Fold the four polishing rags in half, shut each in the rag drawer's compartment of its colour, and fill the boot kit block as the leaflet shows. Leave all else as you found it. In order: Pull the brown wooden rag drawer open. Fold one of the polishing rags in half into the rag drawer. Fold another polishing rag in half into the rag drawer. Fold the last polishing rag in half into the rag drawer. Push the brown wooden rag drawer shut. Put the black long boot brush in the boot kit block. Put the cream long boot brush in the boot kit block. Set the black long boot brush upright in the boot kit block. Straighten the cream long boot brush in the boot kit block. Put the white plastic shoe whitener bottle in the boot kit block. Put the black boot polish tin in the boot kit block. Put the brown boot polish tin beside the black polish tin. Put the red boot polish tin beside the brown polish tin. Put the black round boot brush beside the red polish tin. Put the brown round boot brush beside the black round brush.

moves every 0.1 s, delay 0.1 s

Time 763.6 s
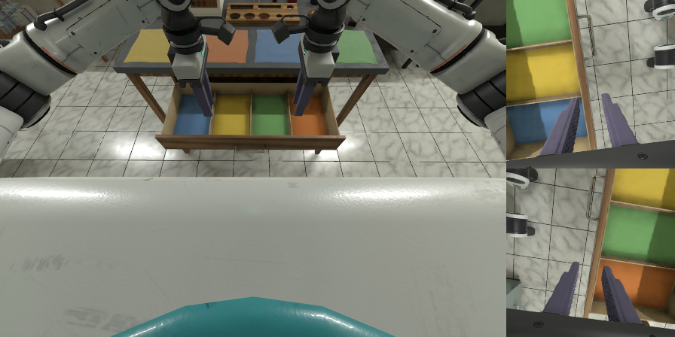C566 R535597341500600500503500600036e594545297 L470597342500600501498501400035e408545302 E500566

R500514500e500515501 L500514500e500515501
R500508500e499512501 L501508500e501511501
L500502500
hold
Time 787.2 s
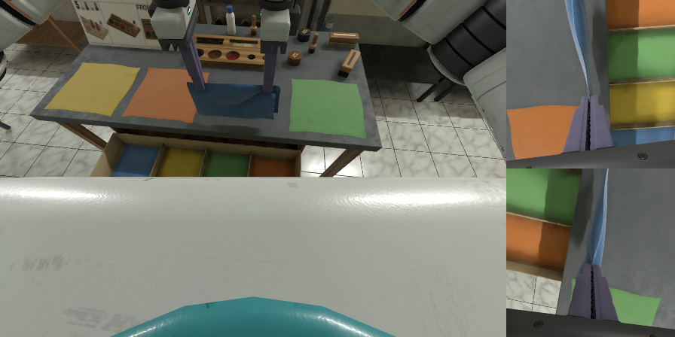C566 R512583345501600499506501600002e573531305 L467582347500600501494501400002e409530303 E500566

L499500500 B489499541
R499500500 L499500500 B487499547
R500500500501499500500 B485499552
B484499557
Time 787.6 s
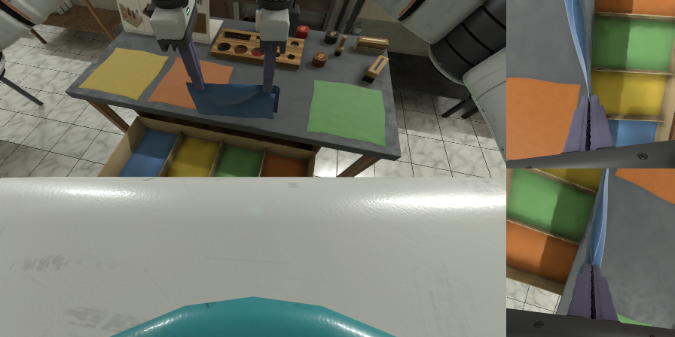C566 R512582344501600499506501600002e573531305 L467582347500600501494501400002e408530303 E500566

R500500500 B483499562
B481499567
R499500500 L499500500 B480499571
B480499574
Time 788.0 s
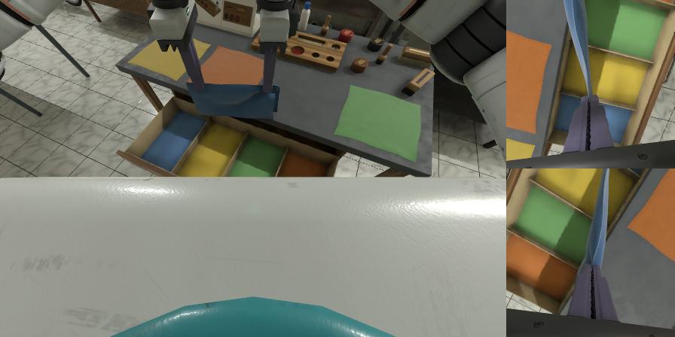C566 R512582345501600499506501600002e573531305 L467582347500600501494501400002e408530303 E500566

B479499577
B478498579
B477498581
B477498582
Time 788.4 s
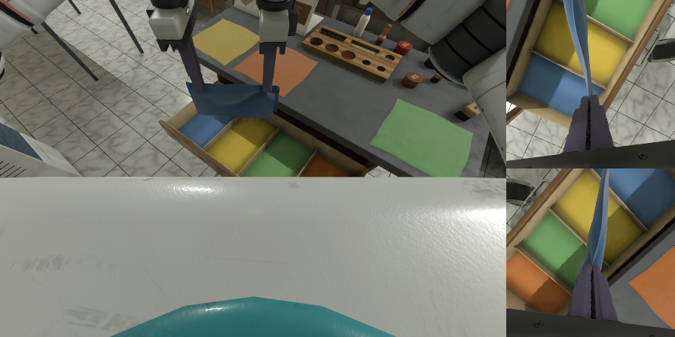C566 R512582345501600499506500600002e573531305 L467582347500600501494501400002e408530303 E500566

B477498583
B477498583
B478499582
B478499580
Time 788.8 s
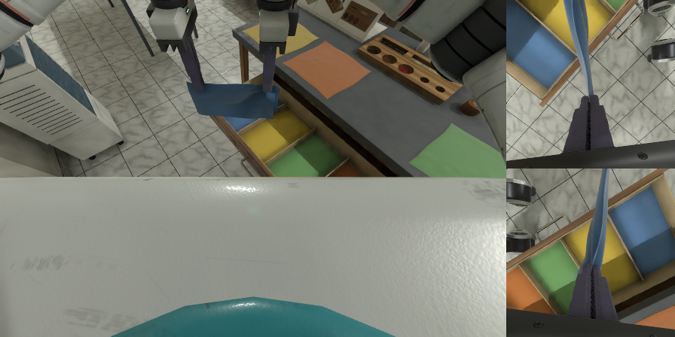C566 R512582345501600500506500600002e573531305 L467582347500600501494501400002e408530303 E500566

B478498578
B479498576
B480499574
L500500500 B481499570
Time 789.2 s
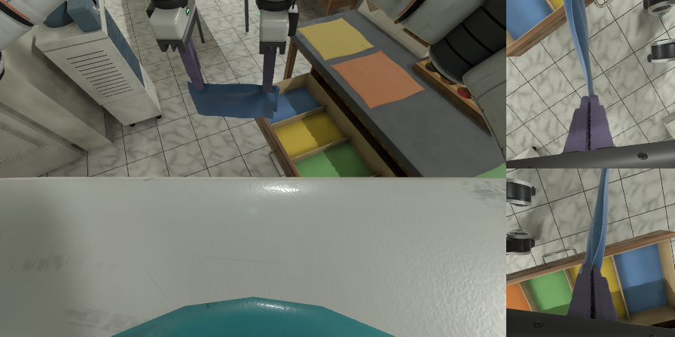C566 R512582345501600500506500600002e573531305 L467582347500600501494501400002e408530303 E500566

B482499566
B483499561
B484499556
B486499551
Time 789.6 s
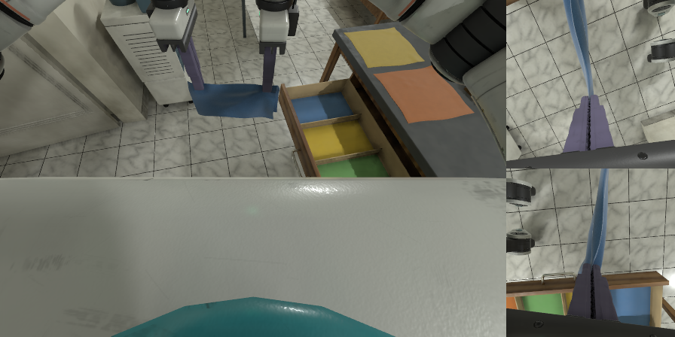C566 R512582345501600500506500600002e573531305 L467582347500600501494501400002e408530303 E500566

R501500500 B487499545
B489500539
L501500500 B491500533
B493500526
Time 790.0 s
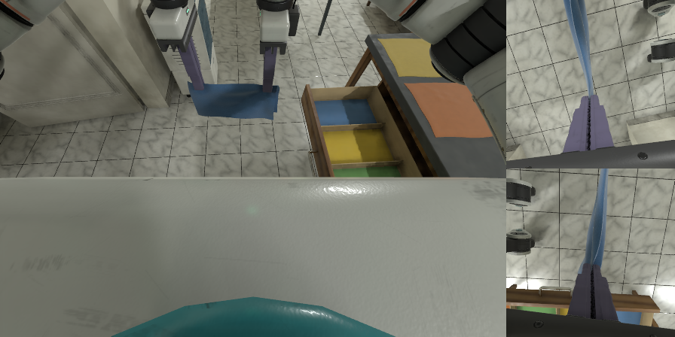C566 R512582345501600500506500600002e573531305 L467582347500600501494501400002e408530303 E500566

R501500500 B495500519
B497500512
R501500500 L501500501 B498500506
B502500502
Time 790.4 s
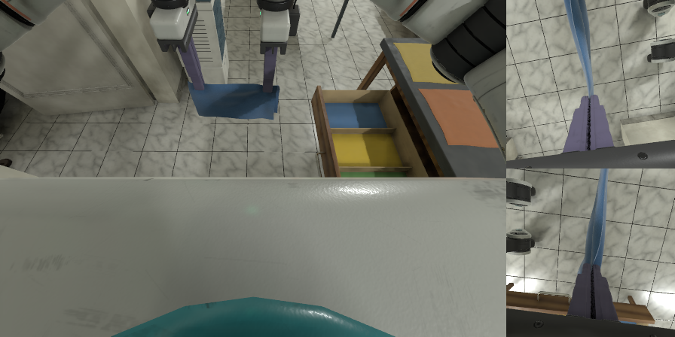C566 R512582345501600500506500600002e573531305 L467582347500600501494501400002e409530303 E500566

B508500500
R500501501499500500500 B515500499
R500501501 B522500500
B528500500
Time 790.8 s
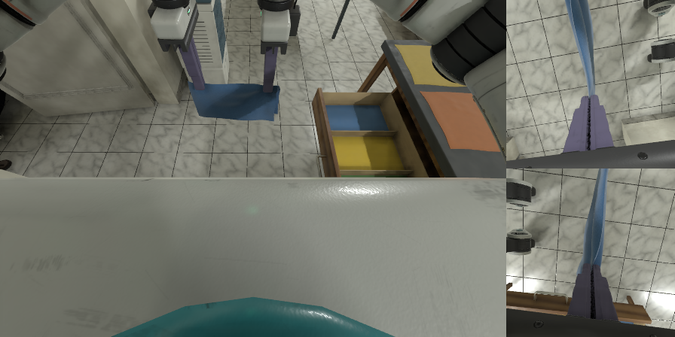C566 R512582345501600499506501600002e573531305 L467582348500600501494501400002e409530304 E500566

B534500500
B540500500
B546500500
B550500500
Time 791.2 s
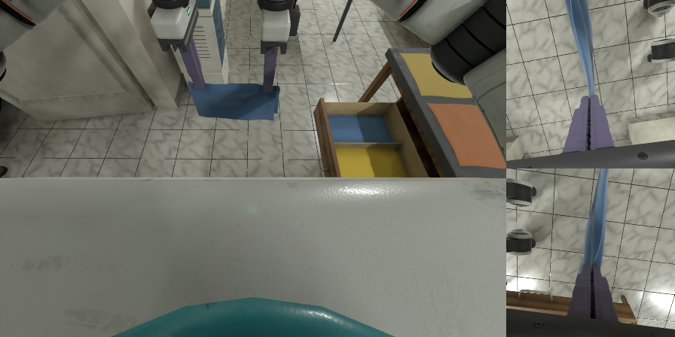C566 R512582345501600499506501600002e573531305 L467582348500600501494501400002e409530304 E500566

B555500500
B559500500
B562500500
B565500500
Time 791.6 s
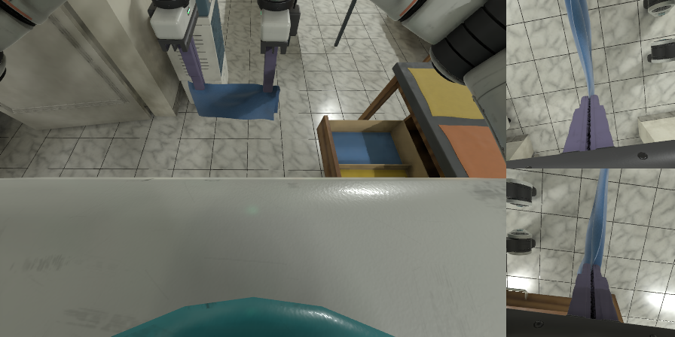C566 R512582344501600499506501600002e573531305 L467582348500600501494501400002e409530303 E500566

B568500500
B570500501
B571500501
B571500500
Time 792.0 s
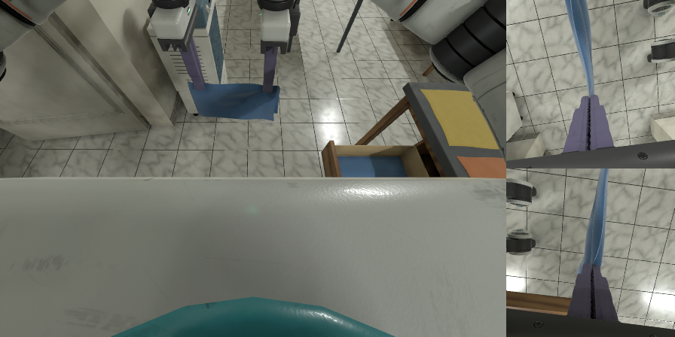C566 R512582344501600499506501600002e573531305 L467582348500600501494501400002e409530303 E500566

B571500500
B570500500
B569500500
B567500500
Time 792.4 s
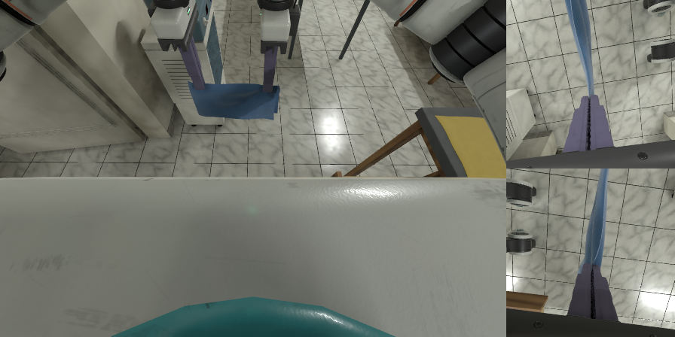C566 R512582344501600499506501600002e573531305 L467582348500600501494501400002e409530303 E500566

B564500500
B561500500
B557500500
B552500500
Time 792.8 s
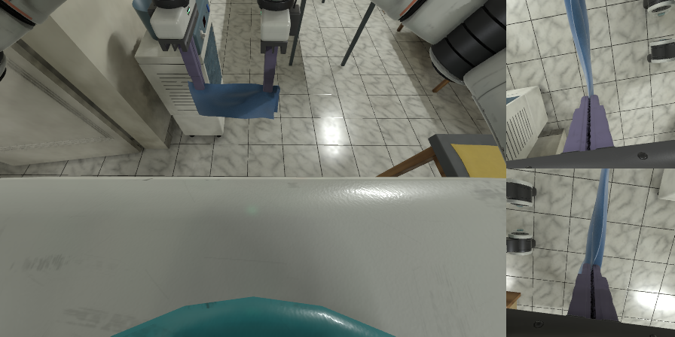C566 R512582344501600499506501600002e573531305 L467582348500600500494500400002e409530303 E500566

B548500500
B543500500
B537500500
B531500500
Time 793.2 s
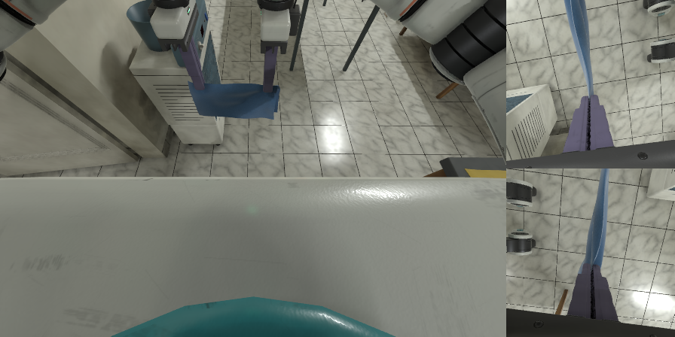C566 R512583344501600499506501600002e573531305 L467582347500600500494500400002e409530303 E500566

B525500500
B519500500
B512500500
B505500500
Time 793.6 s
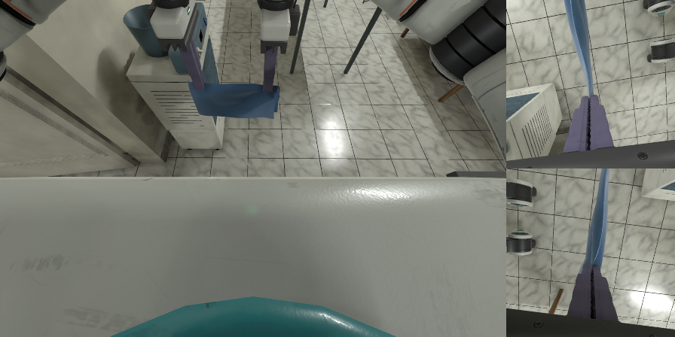C566 R512583344501600499506501600002e573531305 L467582347500600500494500400002e409530303 E500566

B501500497
B500500492
B501500485
B502500478
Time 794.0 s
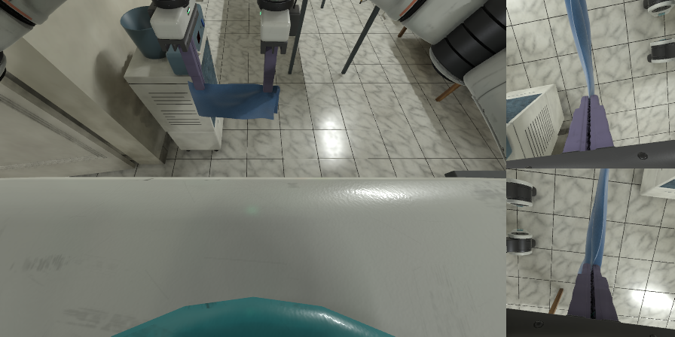C566 R512582344501600499506501600002e573531305 L467582348500600501494501400002e409530304 E500566

B503500472
R501500500 L501500500 B503500466
B504500459
R501500500 B504500453
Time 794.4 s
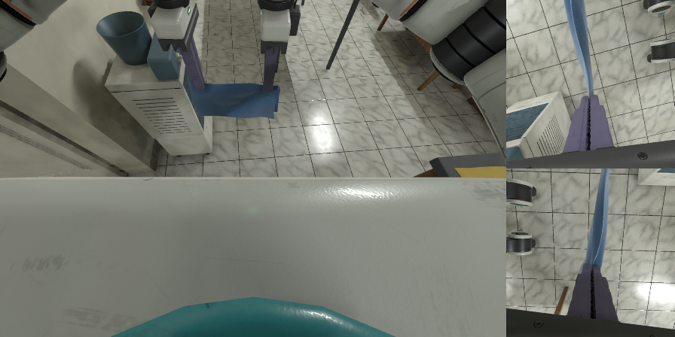C566 R513582345501600499506501600002e573531305 L467582348500600501494501400002e409530304 E500566

B504500448
B505500443
R501500500500501500500 B505500438
L501500500 B505499434
